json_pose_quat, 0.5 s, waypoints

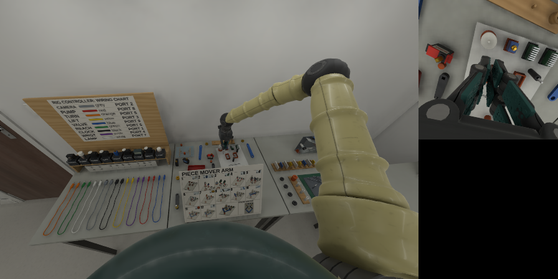R 798 -174 103, 0 0 -100, 9 -100 0, 7. Base. Head -5 45. Camera 131 -8 845, 70 -6 -71, -9 -100 0
{"arm": {"position": [0.798, -0.174, 0.103], "rotation": [0.002, -0.999, -0.047, -0.001], "gripper": 0.007}, "base": [0.000, 0.000, 0.000], "head": [-0.089, 0.785]}

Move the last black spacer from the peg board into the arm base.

{"arm": {"position": [0.798, -0.175, 0.094], "gripper": 0.000}}
